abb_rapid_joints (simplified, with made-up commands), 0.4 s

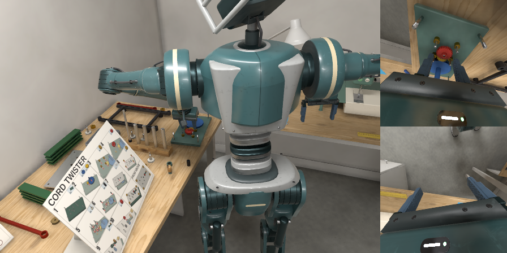R joints 68 88 -94 135 -110 72 -130, 273 -332 149, 0 0 -100, 0 100 0, 110. L joints 71 54 -110 115 42 -53 64, 414 205 62, 33 -10 -94, 27 96 0, 48. Torso joints 485. Base. Camera -817 171 869, 84 2 -55, -3 -100 -7
T_ROB_R: MoveAbsJ [67.5,88.0,-94.3,135.1,-110.2,71.9,-129.6], v10, fine, tool0;
T_ROB_R: g_MoveTo 110.0;
T_ROB_L: MoveAbsJ [70.7,53.7,-109.9,114.6,42.2,-53.4,64.4], v10, fine, tool0;
T_ROB_L: g_MoveTo 47.8;
Set_torso [484.6];
Set_base [0.0,0.0,0.0];

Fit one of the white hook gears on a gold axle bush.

T_ROB_L: MoveAbsJ [74.1,57.6,-106.0,120.1,47.1,-61.4,70.5], v150, fine, tool0;
Set_base [0.2,-0.1,0.0];
